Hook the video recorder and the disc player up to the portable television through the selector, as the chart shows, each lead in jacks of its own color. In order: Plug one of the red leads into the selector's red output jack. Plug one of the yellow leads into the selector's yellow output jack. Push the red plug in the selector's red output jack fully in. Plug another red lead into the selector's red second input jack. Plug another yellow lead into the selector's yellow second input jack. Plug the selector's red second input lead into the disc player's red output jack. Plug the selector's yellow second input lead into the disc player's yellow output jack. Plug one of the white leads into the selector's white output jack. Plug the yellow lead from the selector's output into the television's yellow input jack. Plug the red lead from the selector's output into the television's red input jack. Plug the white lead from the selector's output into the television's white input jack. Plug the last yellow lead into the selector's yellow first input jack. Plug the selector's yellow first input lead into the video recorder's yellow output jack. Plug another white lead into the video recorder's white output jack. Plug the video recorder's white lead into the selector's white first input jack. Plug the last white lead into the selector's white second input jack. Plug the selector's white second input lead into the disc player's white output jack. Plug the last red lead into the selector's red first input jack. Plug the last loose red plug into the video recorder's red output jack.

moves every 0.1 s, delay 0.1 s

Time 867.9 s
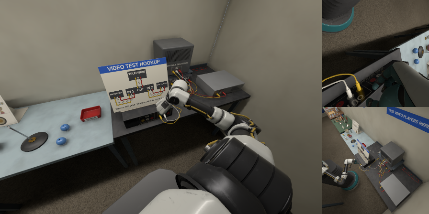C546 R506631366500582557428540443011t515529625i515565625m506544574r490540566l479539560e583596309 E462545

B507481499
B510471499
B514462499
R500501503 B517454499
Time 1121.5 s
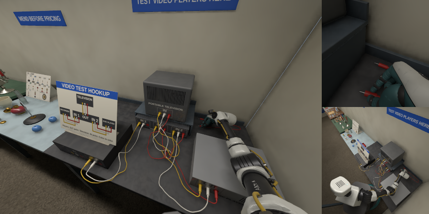C535 R585654403453588504524508597000t516536624i516556626m507544566r490542559l478541554e583604298 E479532

R499501498t501506498i501493497
Rt500502499i500498499
R499502498t500499500i500501500
Rt500497500i500503500
Rt500496500i500504500
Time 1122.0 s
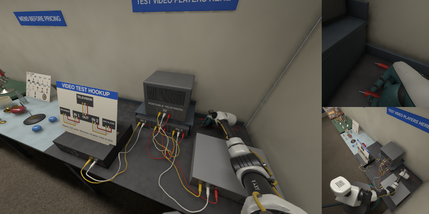C535 R586654403453588504524508597001t516535624i516556626m507544566r490541559l478541554e583604298 E479532

hold
Ri499504501
Rt500501500i499505501
Rt500502500
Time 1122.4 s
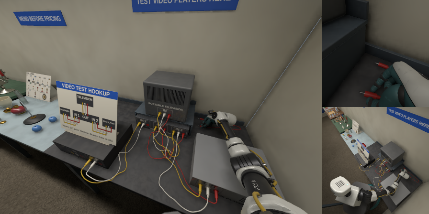C535 R586654403453588504524508597005t516531624i517557625m507544566r490541559l478541554e583604298 E479532

Ri499506501
hold
Ri498507502
Rt499504500i500499501m500499508r500499507l500498506
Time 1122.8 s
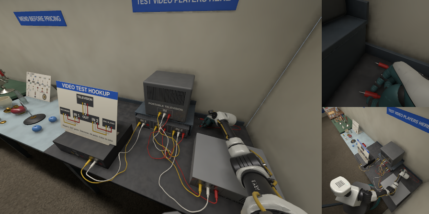C535 R586654403453588504523508597004t516532624i516558625m507544566r490541559l478541554e583605298 E479532

Ri500497501
Rt499500500i499500500
Rt500505498i500496498m500500501r500500501l501500500
Rt500511496i501492496m500500497r500500497l501500497
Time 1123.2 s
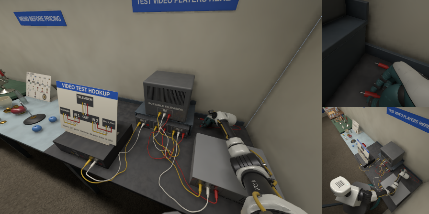C535 R586654403453588504523508597002t516533625i516556626m507543574r490540566l478539560e583604298 E479532

Rt501513496i502489496
Rm500500497r500500497l501501497
Rm500500497r500500497l501501497
Rm500500497
